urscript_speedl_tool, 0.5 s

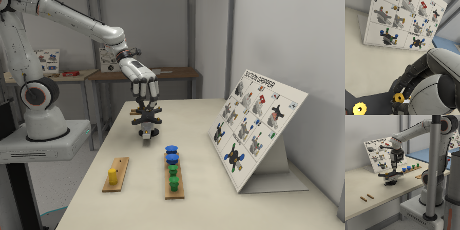R -113 270 938, 0 100 -1, 78 -1 -63, 16, tips 20 47 176, 34 84 178, 8 84 177, -15 61 80, -31 60 72. Base. Camera 1253, -1 31 95, 100 2 0

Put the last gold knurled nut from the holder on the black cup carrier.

speedl(in_tool([0.001, 0.004, 0.041, 0.02, 0.01, 0.04]), a=5)
rq_move(254)
set_thumb([0.000, 0.000, 0.000])
set_index([0.000, 0.000, 0.000])
set_middle([0.000, 0.000, 0.000])
set_ring([0.000, 0.000, 0.000])
set_little([0.000, 0.000, 0.000])
set_base([0.000, 0.000, 0.000])
